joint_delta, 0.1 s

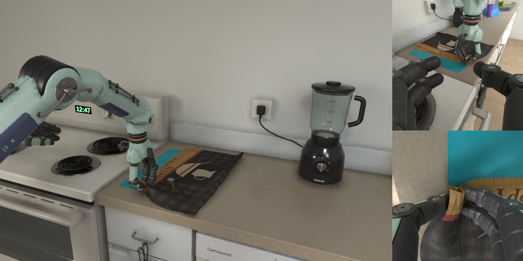R joints -1 46 -9 74 -33 63 -11, 722 -314 22, 10 -1 -99, 99 -7 10, 9, tips 0 -16 174, 15 15 176, -15 15 176. L joints 49 58 77 127 44 -16 -20, 599 -31 202, 51 -82 -27, -85 -52 0, 50, tips 0 37 176, 15 -36 178, -15 -35 178. Torso joints 486. Camera -139 -862 569, 88 35 -32, 38 -93 1

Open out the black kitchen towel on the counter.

R501504500492499504497491t500507498i500496499m500496499 L500500499499500500500501t500500500i500500500m500500500
